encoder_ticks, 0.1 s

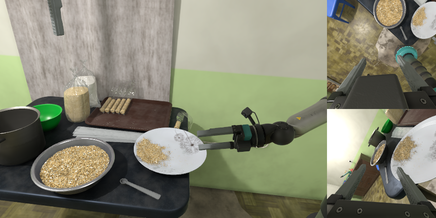R joints 24 52 -80 117 -65 -24 -11, 358 -1 137, 67 70 -22, 19 -46 -87, 80. L joints -26 130 31 73 125 -98 6, 395 390 470, 0 0 -100, 0 -100 0, 80. Torso joints 255. Camera 52 430 510, 67 -58 -47, -64 -77 5
2324,2637,1140,3375,1305,1773,1925,80,1747,3530,2402,2879,3466,931,2112,80,255

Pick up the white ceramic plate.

2249,2664,1142,3415,1315,1658,2016,80,1746,3529,2401,2880,3465,933,2113,80,255
